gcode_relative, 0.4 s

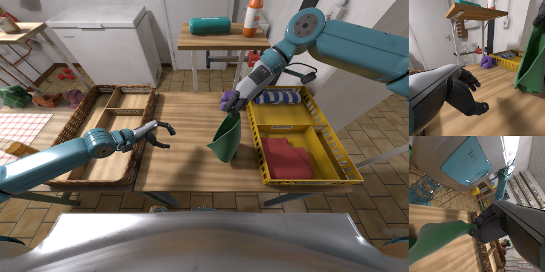R 418 -93 275, 10 27 -96, -66 74 14, 0, tips 18 41 123, 21 54 125, 4 55 125. L 410 139 118, -5 -66 -75, -96 23 -14, 42, tips 15 -18 124, 21 -75 125, 4 -76 125. Base. Head 0 57. Camera 126 0 583, 54 0 -84, 0 -100 0

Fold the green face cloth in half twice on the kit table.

T2 G91 G1 X0.7 Y-9.6 Z0.5 A-0.3 B1.0 C-0.8 S42.0
